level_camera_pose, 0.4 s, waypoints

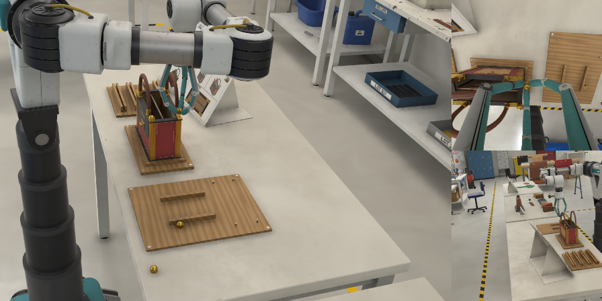R -75 725 1372, 0 100 0, -15 0 -99, 12, tips 0 -12 198, 12 7 199, -11 6 199. Base. Camera 909, 4 53 85, 100 -8 0
R481681593500600500485500401012t500500500i500500500m500500500 B500500500

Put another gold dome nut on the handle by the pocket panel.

R480684598500600501486501401000t500509497i486490494m512493495 B501500500
